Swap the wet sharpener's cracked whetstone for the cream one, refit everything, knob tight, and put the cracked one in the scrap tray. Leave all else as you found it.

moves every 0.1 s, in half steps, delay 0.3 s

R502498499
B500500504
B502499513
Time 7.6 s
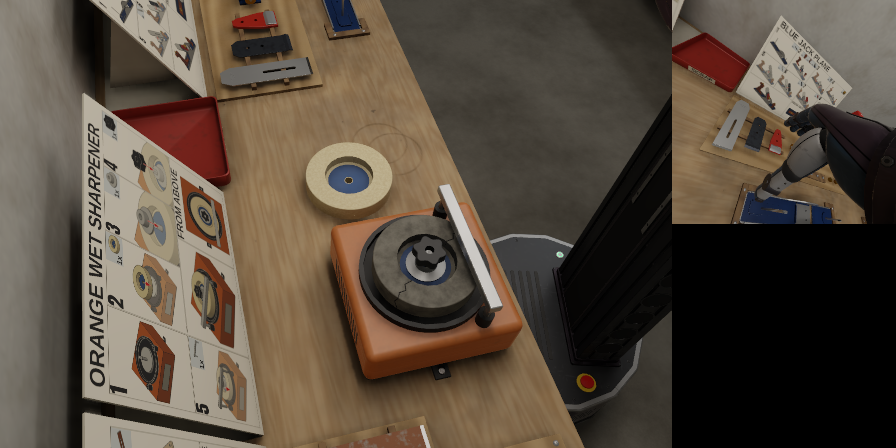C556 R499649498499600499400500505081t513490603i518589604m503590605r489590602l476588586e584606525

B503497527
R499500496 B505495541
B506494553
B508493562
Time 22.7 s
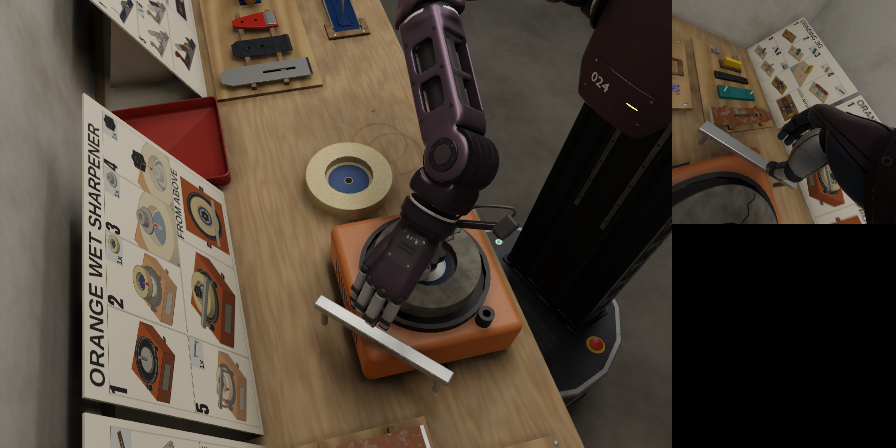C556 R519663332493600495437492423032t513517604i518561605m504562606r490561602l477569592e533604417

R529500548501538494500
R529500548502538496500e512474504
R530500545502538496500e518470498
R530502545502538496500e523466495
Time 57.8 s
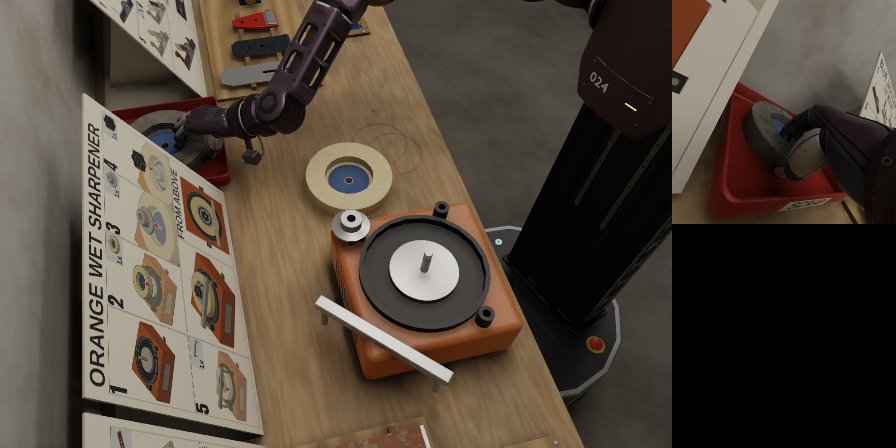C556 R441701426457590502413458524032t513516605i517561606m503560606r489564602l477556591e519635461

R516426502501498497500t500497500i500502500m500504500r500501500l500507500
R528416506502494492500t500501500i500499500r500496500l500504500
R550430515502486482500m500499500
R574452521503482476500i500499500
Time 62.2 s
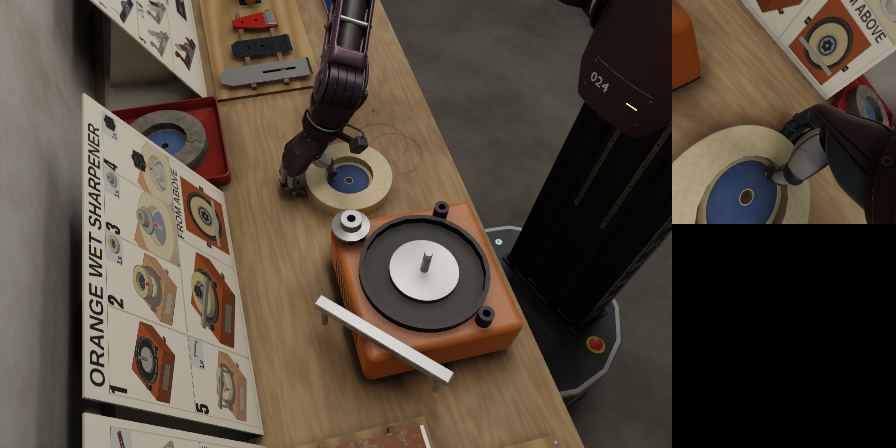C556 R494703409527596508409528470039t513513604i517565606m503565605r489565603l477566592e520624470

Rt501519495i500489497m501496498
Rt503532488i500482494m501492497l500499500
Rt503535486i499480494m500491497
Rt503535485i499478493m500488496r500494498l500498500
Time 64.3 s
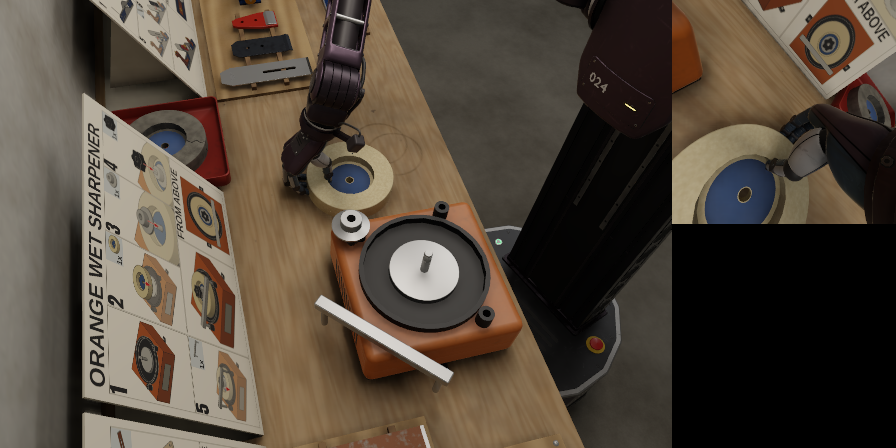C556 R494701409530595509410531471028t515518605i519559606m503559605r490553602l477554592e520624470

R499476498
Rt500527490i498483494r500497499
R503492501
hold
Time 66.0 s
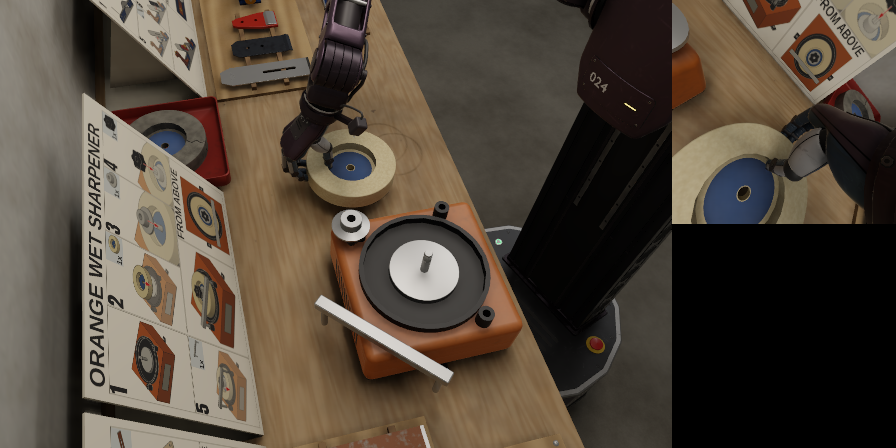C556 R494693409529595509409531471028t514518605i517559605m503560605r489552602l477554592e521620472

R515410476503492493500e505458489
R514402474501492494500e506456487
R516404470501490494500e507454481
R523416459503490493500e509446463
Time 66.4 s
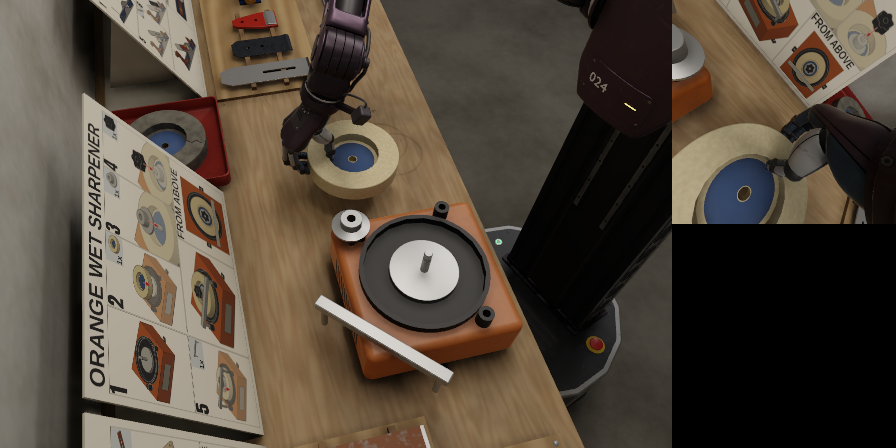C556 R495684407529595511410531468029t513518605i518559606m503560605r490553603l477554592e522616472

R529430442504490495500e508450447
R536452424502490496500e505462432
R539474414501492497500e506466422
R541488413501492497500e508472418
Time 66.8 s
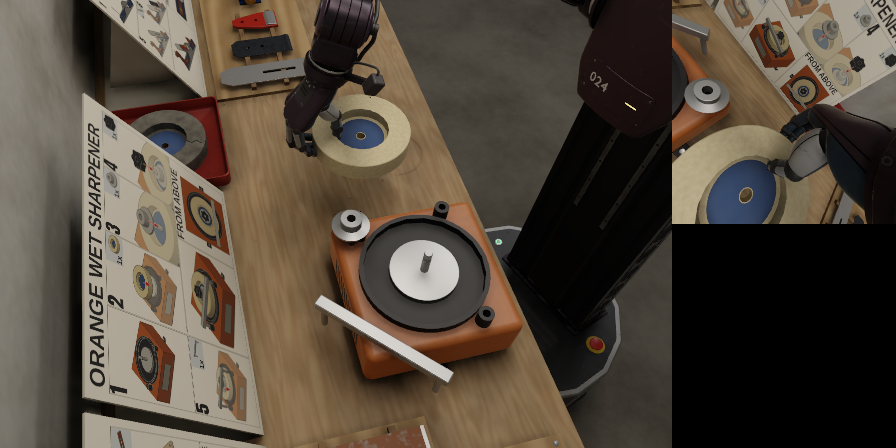C556 R498666401531594513413533462028t512519604i518559606m503560606r490554603l477554592e523606468

R542494415502492499500e509484420
R543496417501492497500t502530489i499481494m500489496e509498420
R541496413501494497500e513504417
R540496411501494497500e516506415
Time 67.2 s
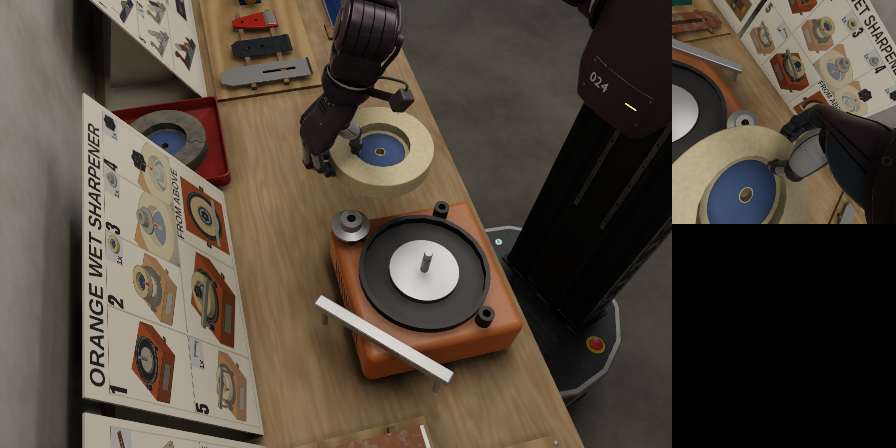C556 R506660382530594516417534456029t512519604i518559606m503560606r490554603l477554592e525598448

R543496412501492497500e520508415
R541496413501492497500
R538500420501494497500
R528512444501496497500t502531488
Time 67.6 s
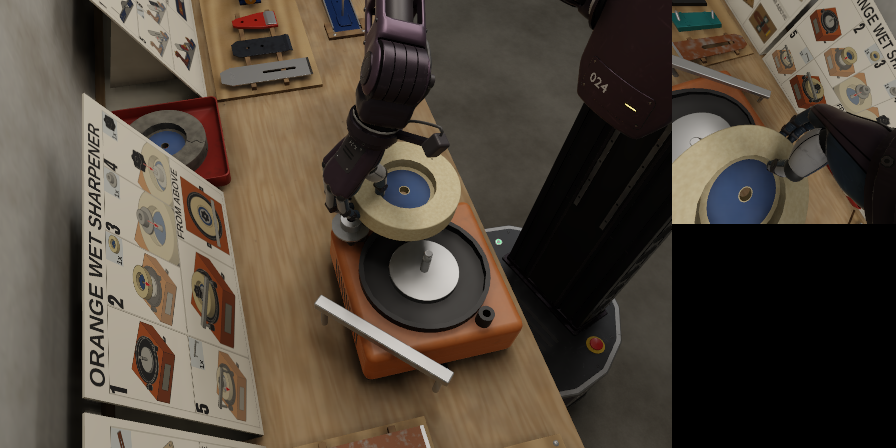C556 R513661367529594517418534453029t513518605i518559606m503560606r490553603l477554592e527599435

R516524473
R506520494
R503508501
R503498501502498499500
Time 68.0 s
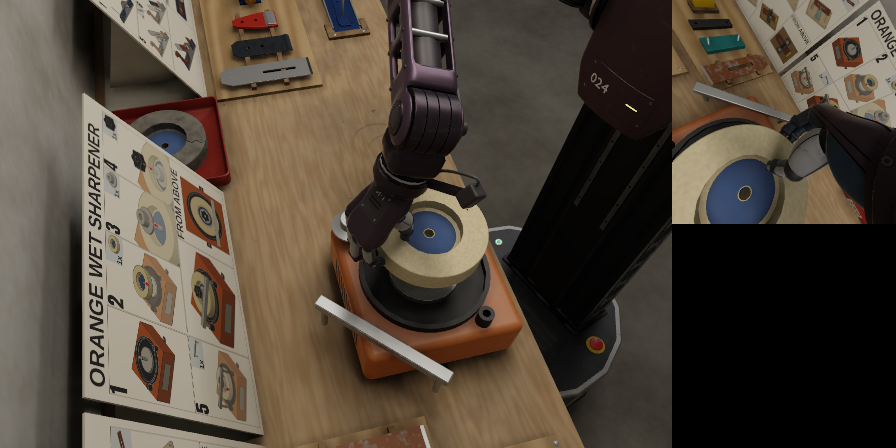C556 R520663350529594519421534449029t514518605i518559606m503560605r490553603l477554592e532602421

hold
R503494501502500496500
hold
hold
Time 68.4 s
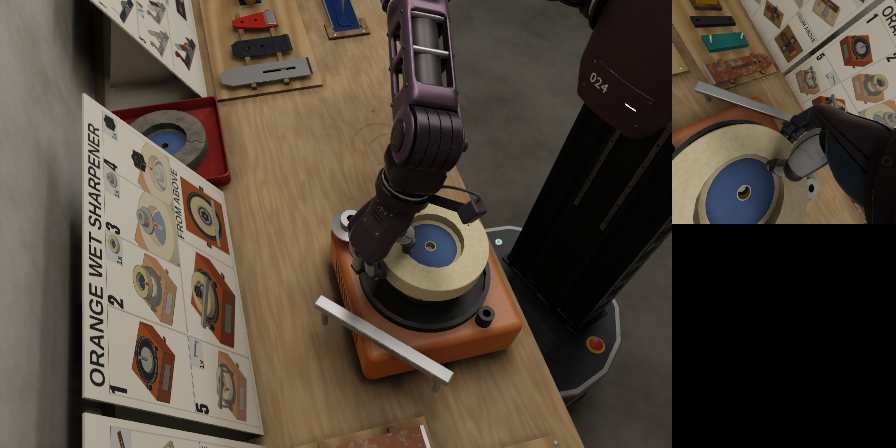C556 R520666349528594519421534449029t514518605i518559606m503560605r490553603l477554592e532604419

R501496502501500490500
R500500500497500485500
R500502500500500488500
R503504501
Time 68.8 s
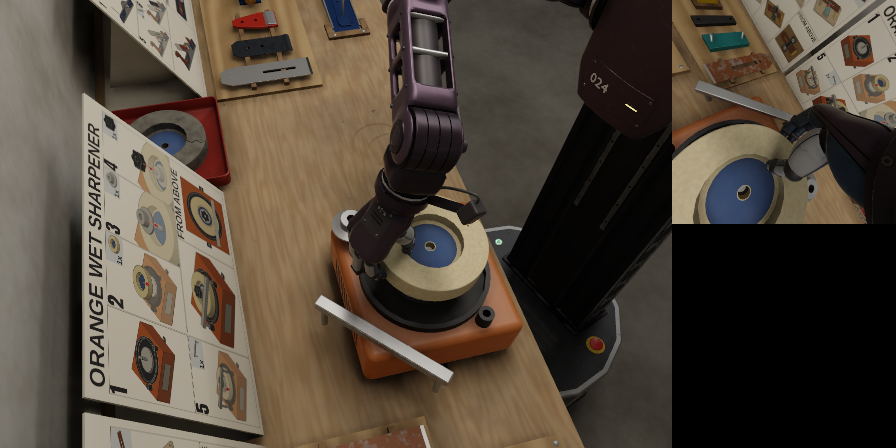C556 R520666349529594519421534449029t514518605i518559606m503560605r490553603l477554592e532604419

R506504501502500496500
R506504501
R503500501
hold
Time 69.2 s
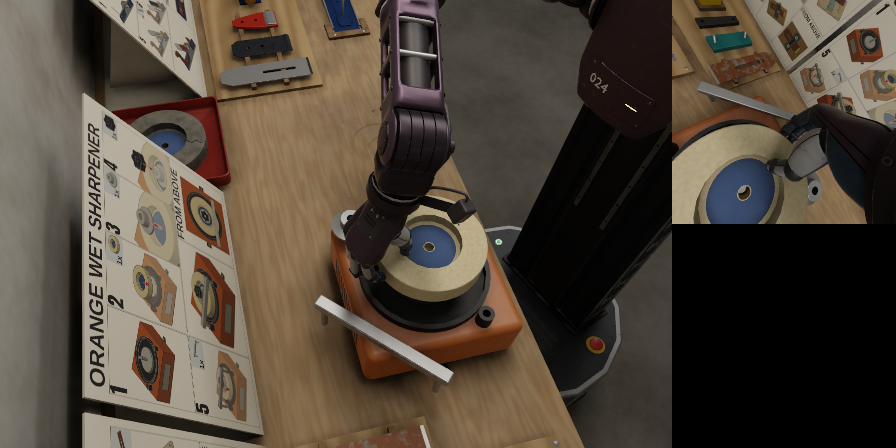C556 R520668349534592518424538448029t514518605i518559606m503560605r490553603l477554592e531606419

hold
hold
hold
hold
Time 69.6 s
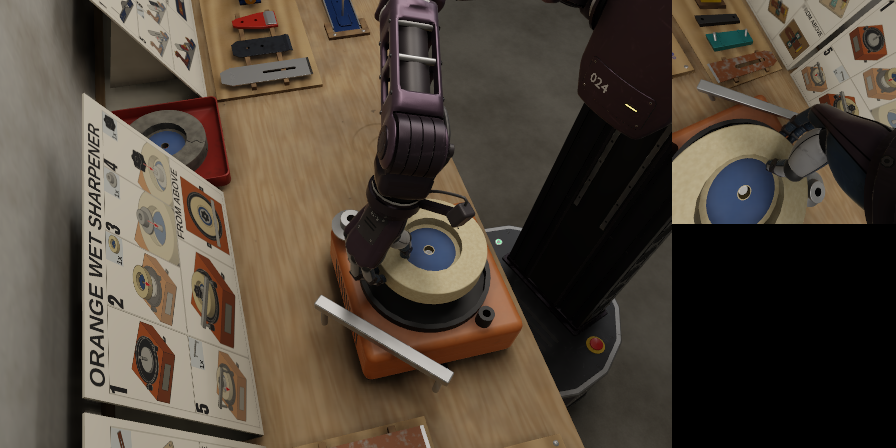C556 R520669349534592518424539448029t514518605i518559606m503560605r490553603l477554592e530607419

R502494503t500532488i498480494m501488496
hold
hold
hold
R504496499
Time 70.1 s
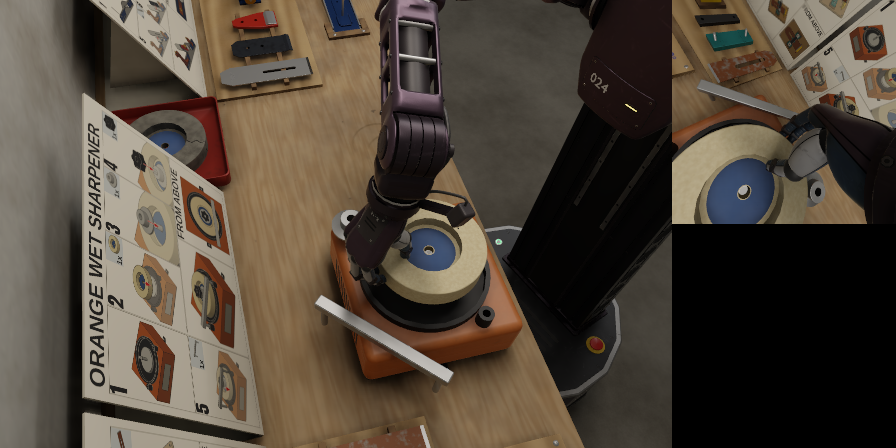C556 R520669349534592518424539448029t514518605i518560606m503560606r490553603l477554592e530607419

R504500499503500498500
R504504499
R503506501
R503506501
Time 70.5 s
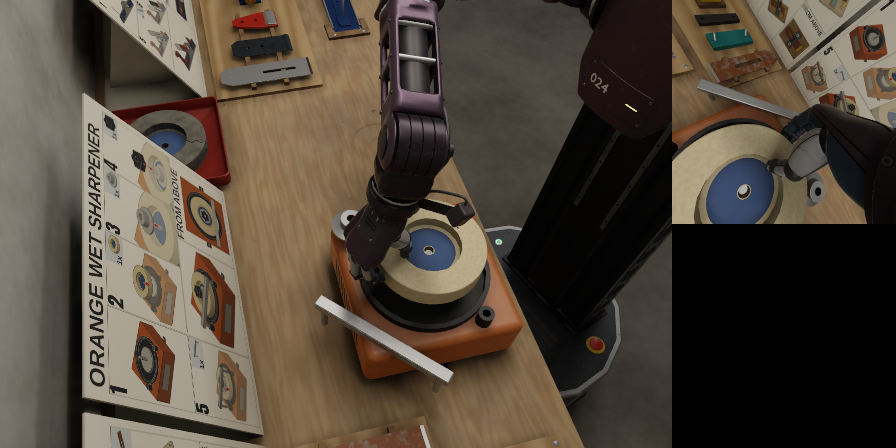C556 R520669349534592518424539448029t513518605i516560606m502560606r490553603l477554592e530607420

R503504501
hold
hold
hold
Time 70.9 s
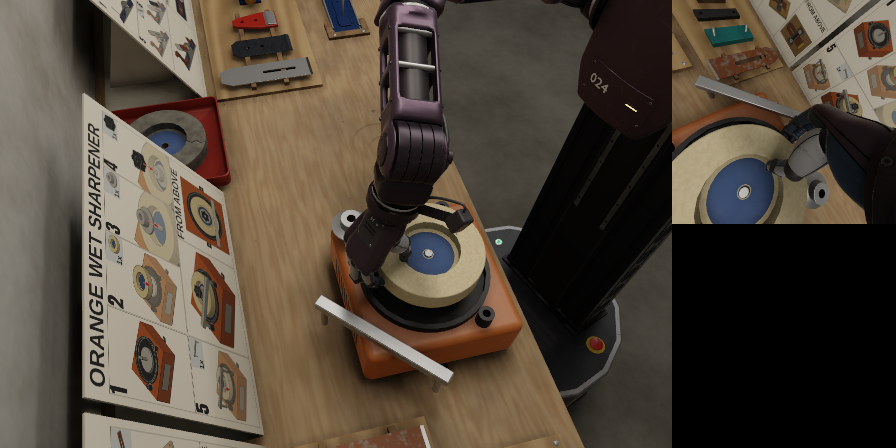C556 R520672349534592519424539449029t513518605i516560606m502560606r490553603l477554592e530608419

R503492501
R504488499
R504490499
R503496501
R504500502
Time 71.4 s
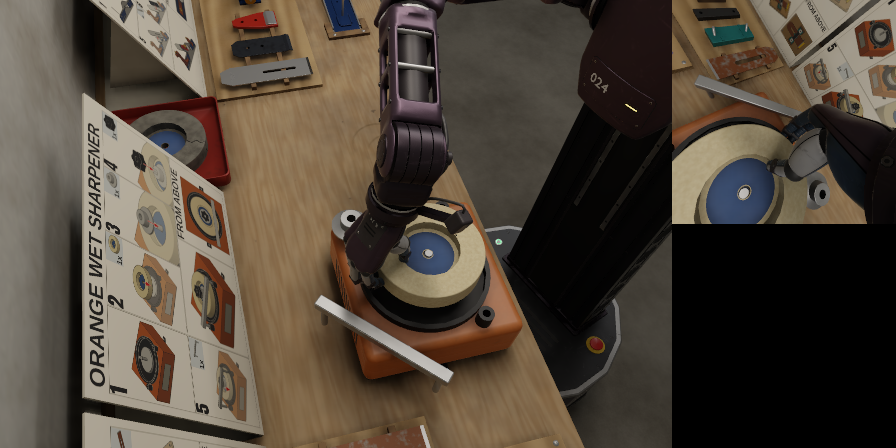C556 R520672349535592519424539449029t513518605i516560606m502560606r490553603l477554592e530608419

R502500503
R503498501
R503498501
hold
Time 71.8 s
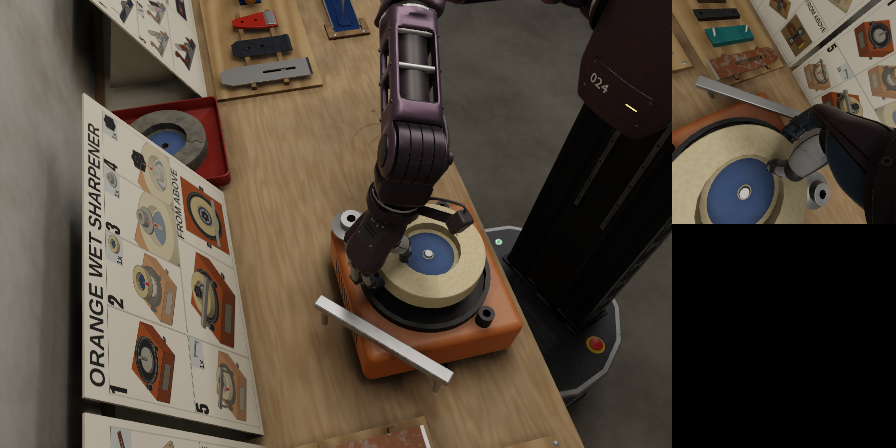C556 R520672349534592519424539449030t513518605i516560606m502561606r490553603l477554592e530609419

hold
hold
R503502501
R503512501
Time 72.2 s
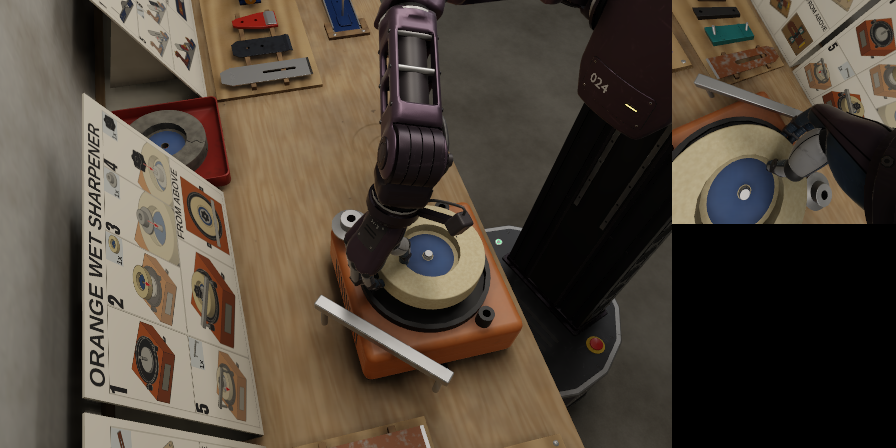C556 R520673349534592519424539449030t513518605i516560606m502561606r490553603l477554592e530609419

R503520501502500496500
R503518501
R503512501t499532487m502487495r500496499
R504504499
hold
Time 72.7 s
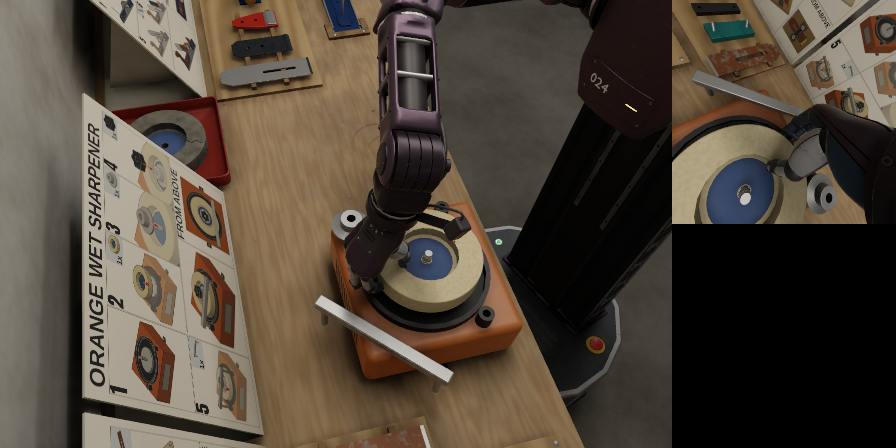C556 R520676349535592519424539449029t513518605i516560606m502561606r490553603l477554592e530611418

hold
R501494502
hold
hold
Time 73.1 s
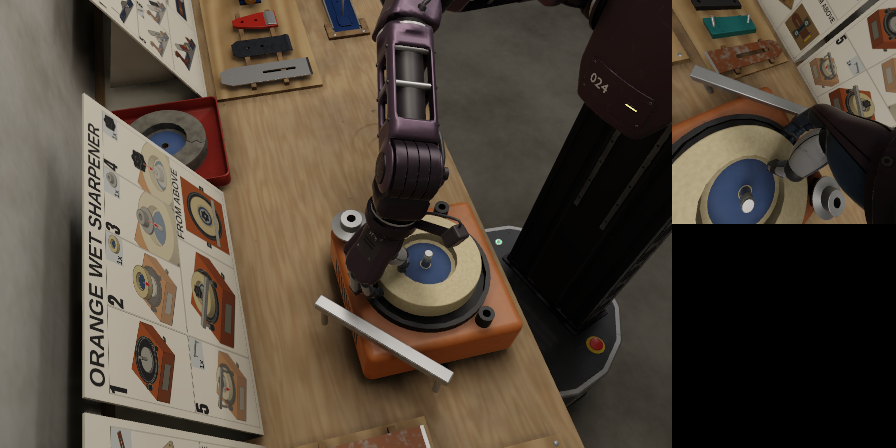C556 R520679349535592519424539449030t512518605i516560606m503561606r489554603l477554592e530612418

hold
R504498502500500500500t500525492i501485496m501490497r500496499
R504496502t500509498i500495499m500497499r500499500
R504494502t500499500i499501500m500501500r500501500l500501500
R503488501t499497500i499503500m500503500r500503500l500504500
R501470502t500495500i499504500m500505500r500505500l500506500
R501454504500498500500t500491499i500508499m500509499r501513499l500511500
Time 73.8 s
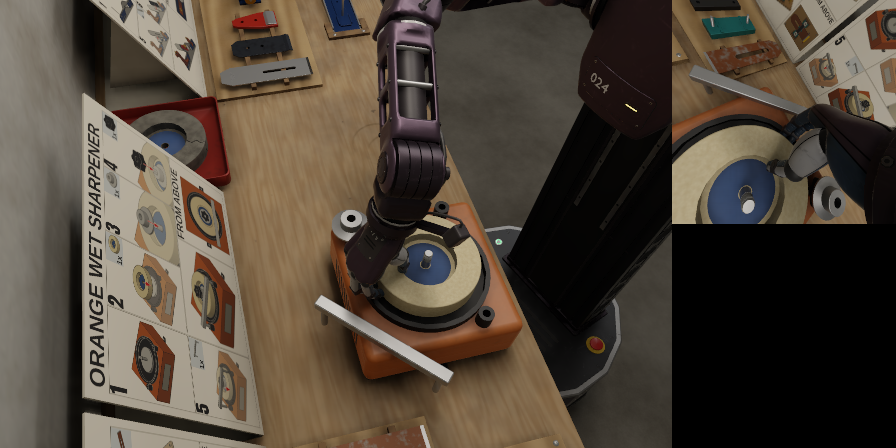C556 R520679349534592518423538449030t513518605i518560606m503561606r489554603l477554592e530612418

R497440514498494504500t500494500i501505500m500504500r500512499l500511500e501460523
R492436524494490509500t500498500i501502500l500508500
R484454537489484512500t500501500r500502500l500505500
R480478546485478517500
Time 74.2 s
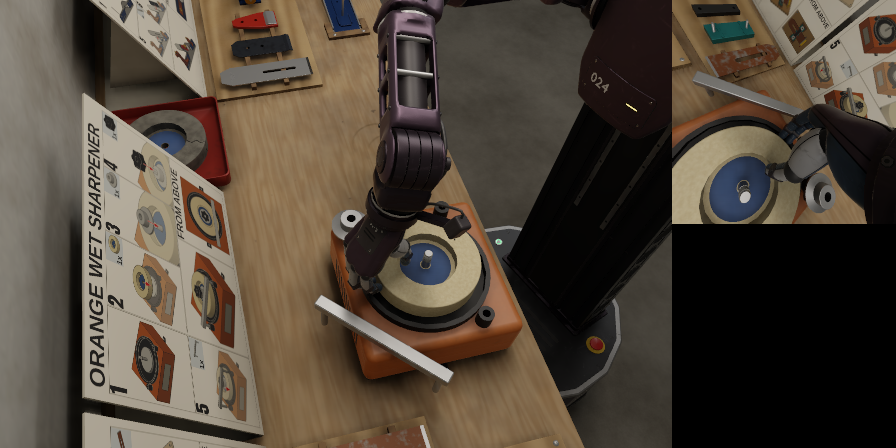C556 R520673349534592518424539448042t512512604i516566606m503567605r489561603l477561592e530609419

R479494552483474518500t500501500
R481498551483474518500
R480498549485474517500
R478500550483474518500
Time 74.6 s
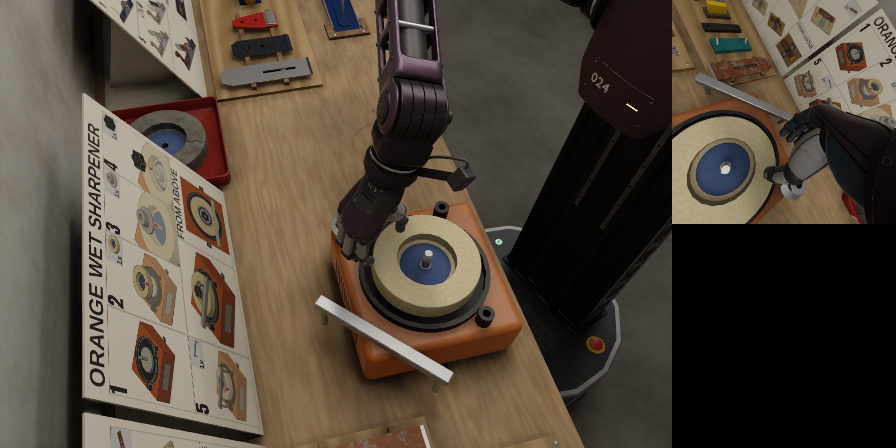C556 R516664356524596515427528438045t512510604i517568606m503568606r490568602l477570592e527602430

R479504552483474518500
R481510548485476517500
R492520532491484511500
R499528513e496512519
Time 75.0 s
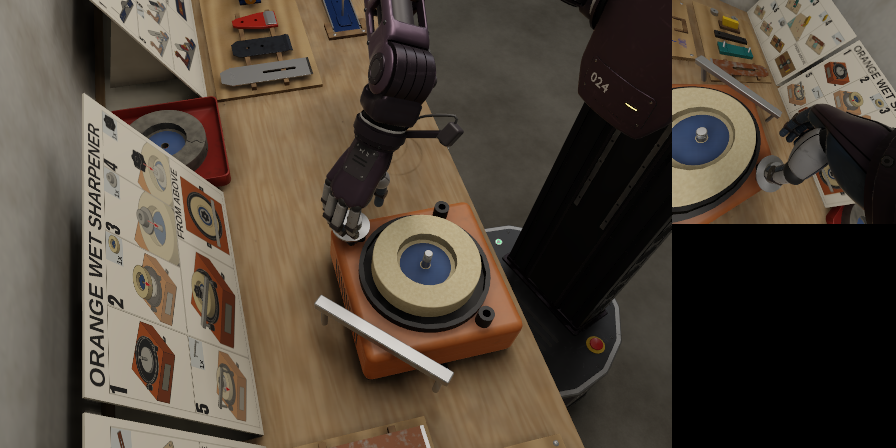C556 R511664366509599506438511423045t512511604i517568606m503568606r490568602l477570592e524602447

R501524502499498503500
R502512499
R503504501500500500500
hold
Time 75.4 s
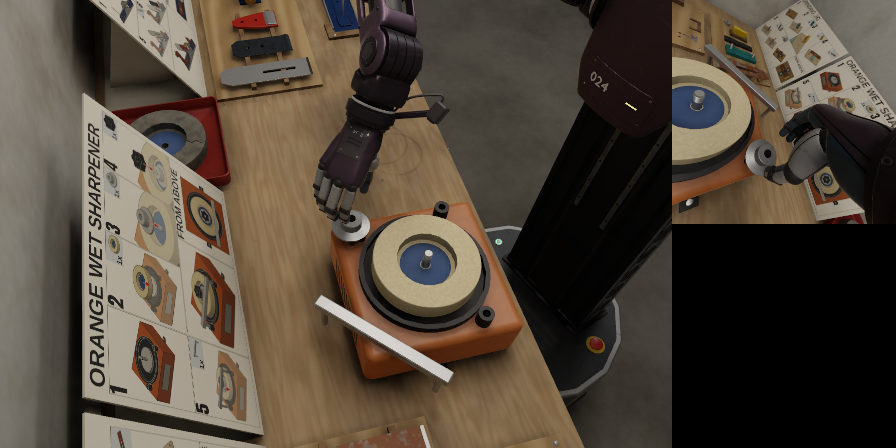C556 R508668373501600499447500415045t512511604i517568606m503568606r490568602l477570592e522606457

hold
hold
hold
R502498499
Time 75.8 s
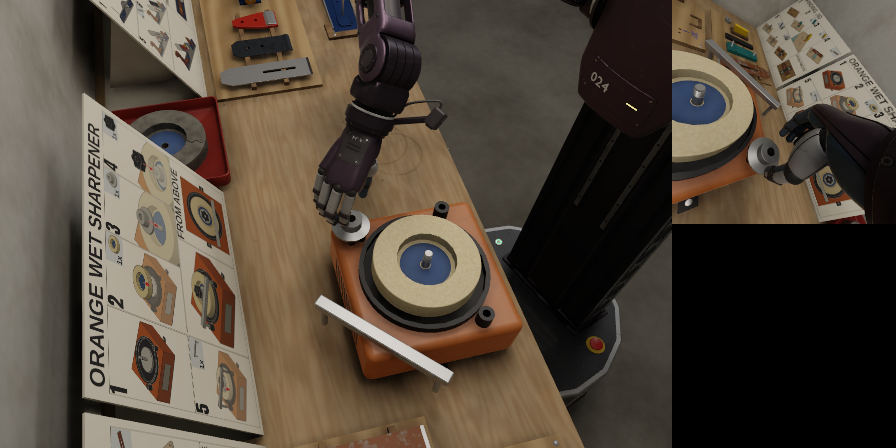C556 R507670373500600499447499415045t512511604i517568606m503568606r490568602l477570592e522606457

R501498497
hold
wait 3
Rt500498501i501503501m501501500r500499500
Rt500492501i501510501m501506501r500487496l500496500
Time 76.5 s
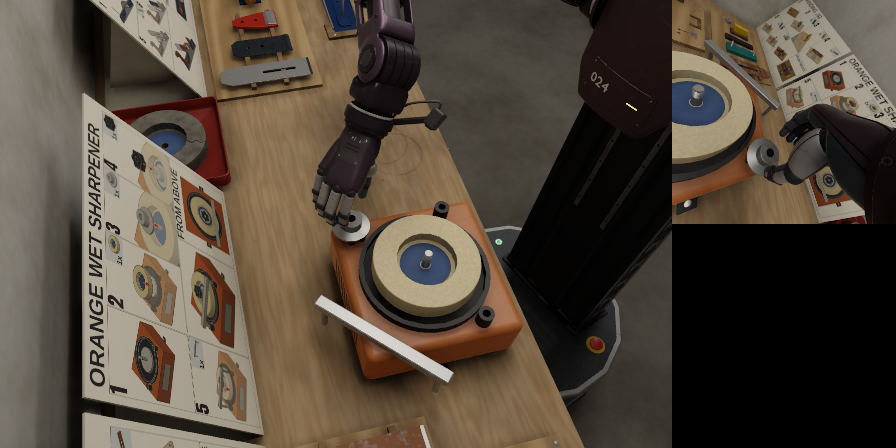C556 R507670373500600499447499415045t512511604i517568606m503568606r490568602l477570592e522606457

Rt500485500i502515500m501514501r501471481l503477494
Rt500483498i502514498m501518499r502470465l505464477
Rt500487498i501510498m501515499r502482462l504471462
Rr501494476l501488469
Rr500499491l500499483
Rr500500495l501500495
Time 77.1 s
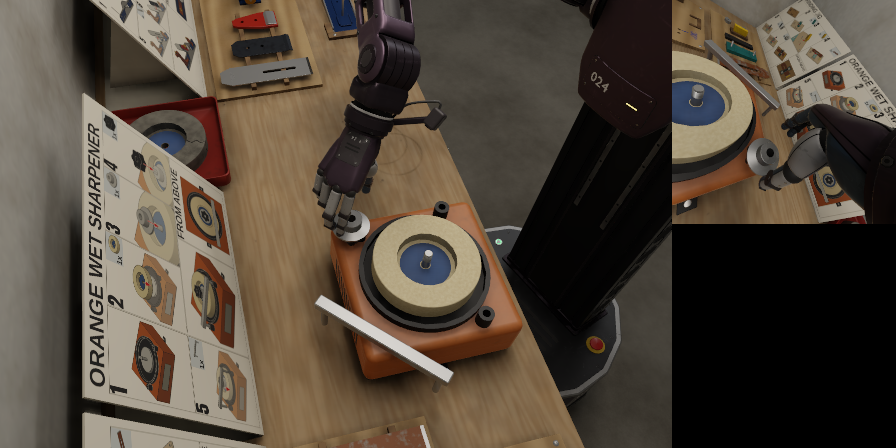C556 R507670373500600499447499415077t512494604i519584606m504584606r491536574l481538577e522606457

Rt500505501i500495500m501494499l501500497
Rt500511501i500488500m501488499
Rt500515501m500489500
Rt500512500m500488500
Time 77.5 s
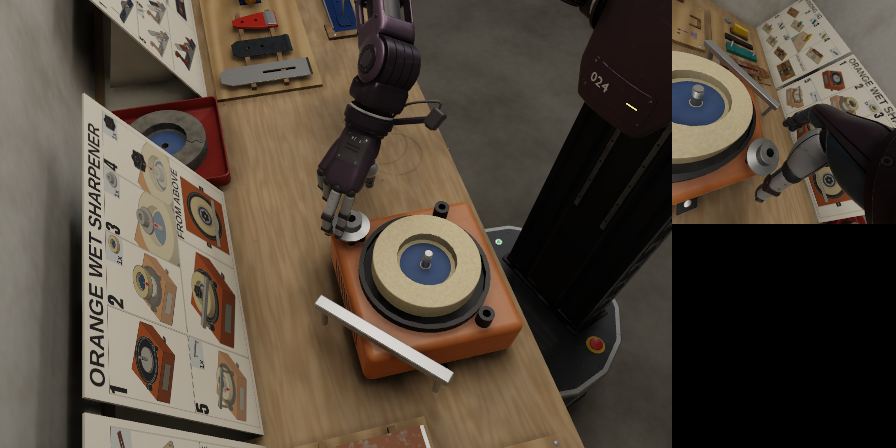C556 R507670373500600499447499415081t512490603i519587605m505590606r492534558l482532552e522606457

Rt500511500i501492499m500489500
Rt501509500i500495500m500494500l500500499
Rt500504500i500496500m500496500
Rt501510499i500495500m500495499r500500499
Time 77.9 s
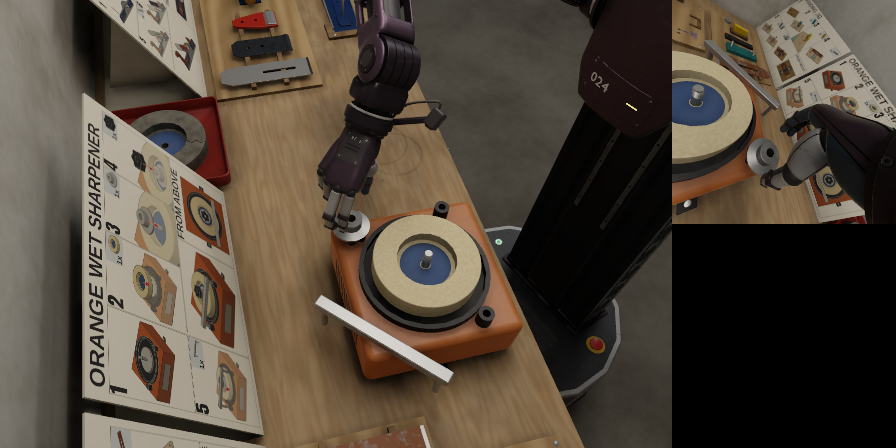C556 R507670373500600499447499415056t512505605i519575605m505574605r492534555l482533551e522606457

Rt501521496i499489499m500489498r500500498l500500498
Rt500498500i500499500m500500501r500500501l500500501
R503502498m500504501r500500501l500500501
R503514498m500505501
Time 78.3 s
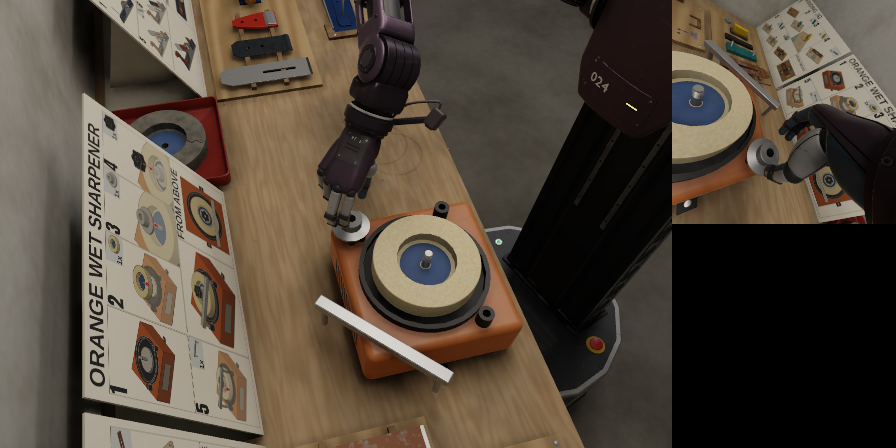C556 R507670373500600499447499415038t513516604i520567605m505566605r492534555l482533550e522606457

R503526498
R502530499
R501526497
R501516497
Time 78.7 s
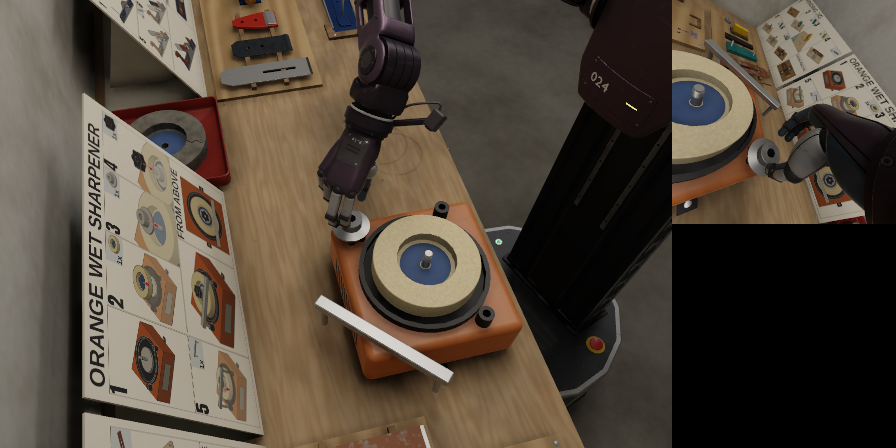C556 R507671372500600499447499415042t513513604i520567605m505567605r492534555l482533550e522607457

R503508498
R502502499
hold
hold
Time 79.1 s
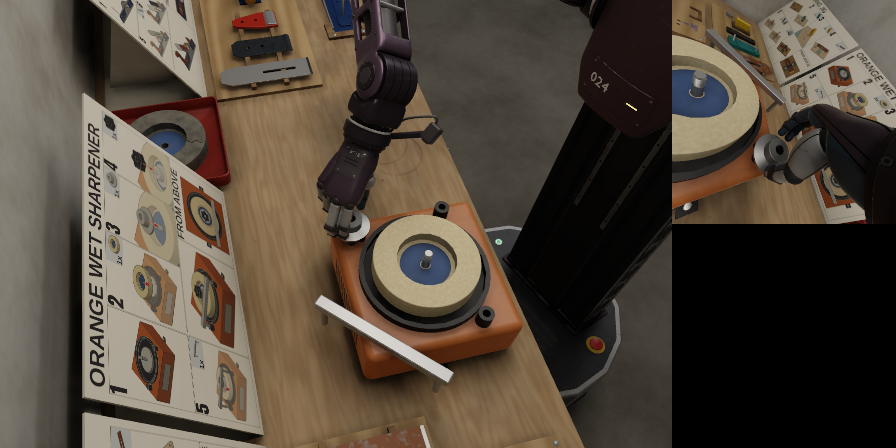C556 R507676372501600499447499415043t513511604i520567605m505567605r492534555l482533550e521610455

hold
Rt500506500i500495500m500495500
hold
Ri500495500m500495500
Rt500504500i500495500m500495500
Rt500504500i500496500m500495500
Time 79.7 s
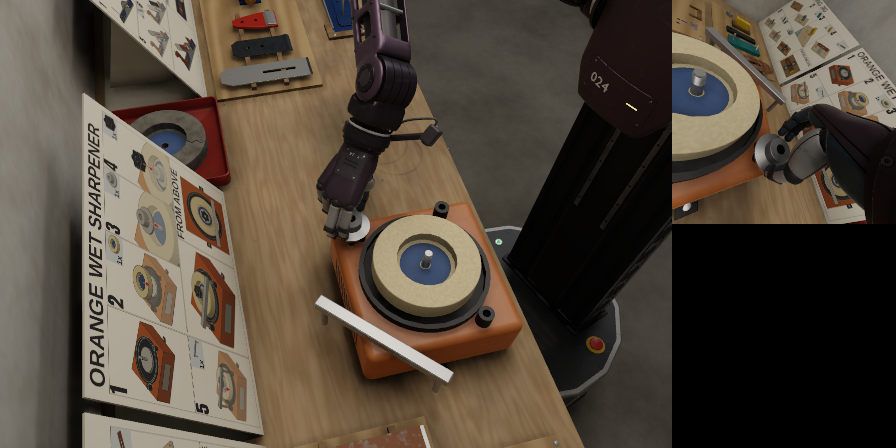C556 R507677372500600499447499415038t513514604i520565605m505565605r492534555l482533550e521610455

Rt500504500i500496500m500495500
Rt500499500i500495500m500495500
Rt500501500i500499500m500499500
Rt501511498i500497499m500496498r500500499l500500499
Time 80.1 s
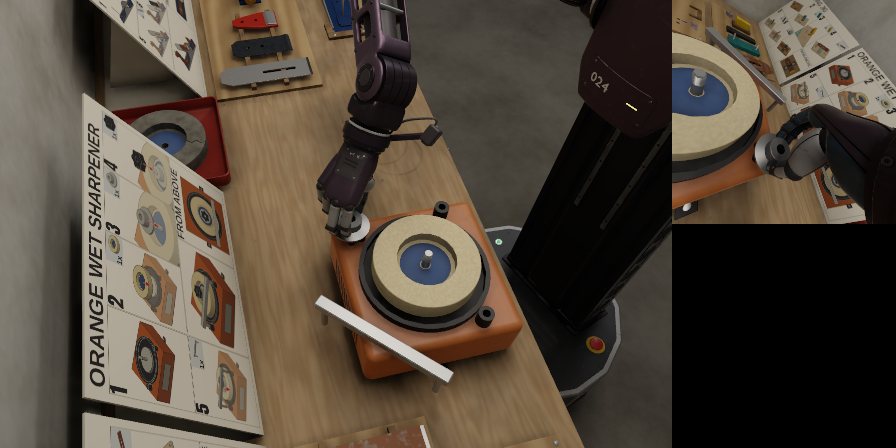C556 R507677372500600499447499415029t513518605i520560605m505559605r492534555l482533550e521610455

Rt502521495i499494498m500494497r500500497l501500498
Rt502524492i499491497m499490496
Rt501521493i499490497r500500498l501500498
R504490499t501521493i499488497m499488496r500500498l500500498
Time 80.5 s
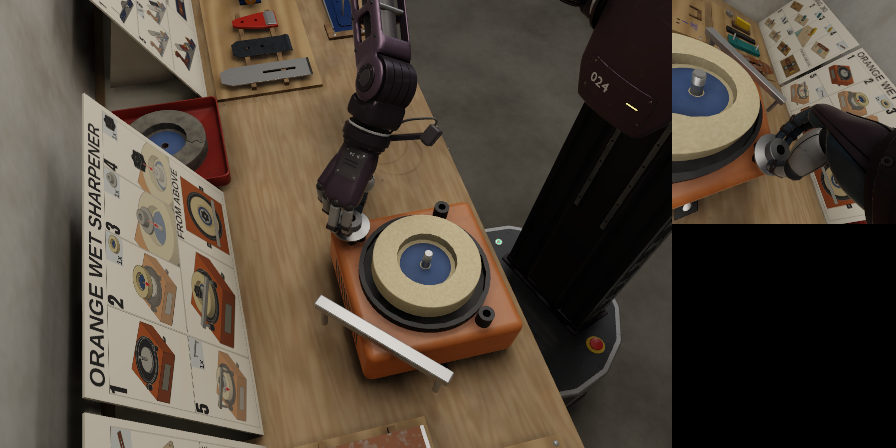C556 R507677372500600499447499415025t513520605i520558605m506557605r492534555l482533550e521610455

R506472498r500500498l500500498
R510450493i498489497r500500498l500500498
R520428487
R542432473r500500498l500501498e516454480
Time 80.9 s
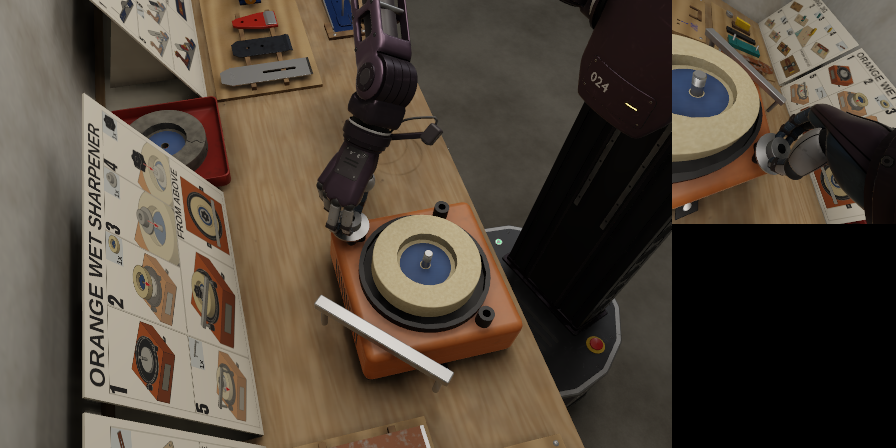C556 R507675372500600499447499415023t513522604i521557605m504557605r492534552l482533547e521610455

R571462456
R590490443
R596498439r500501499l500501499
R584504449
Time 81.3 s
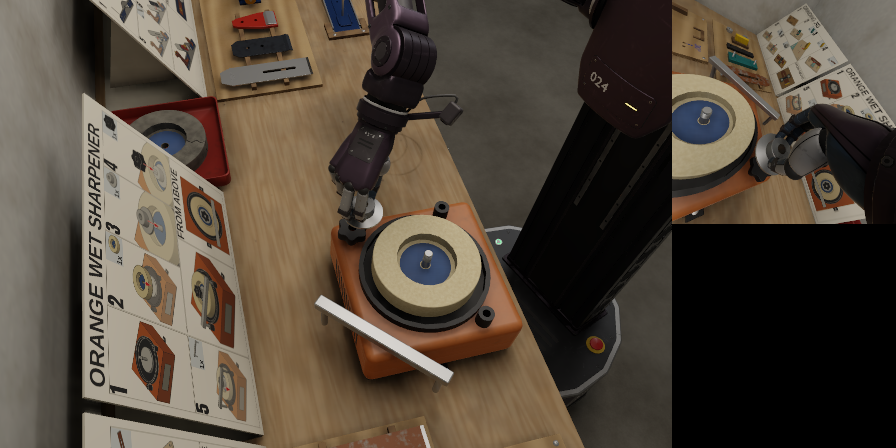C556 R515663367500600499447499415023t513521604i520557605m504557605r492533549l482534544e524601451

R557514467
R532518484m501488495r499501499l500501499
R516514492
hold
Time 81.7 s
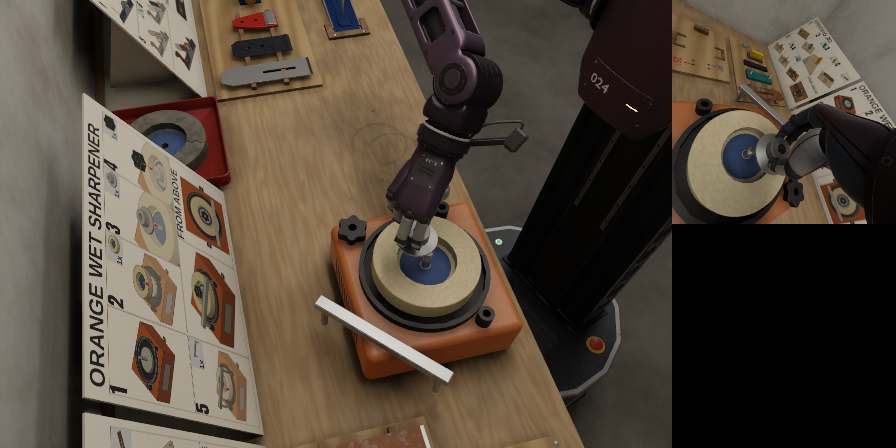C556 R531664357500600499447499415023t513521604i520557605m504557605r492534548l482534544e526600439

hold
Rr500501499
hold
hold
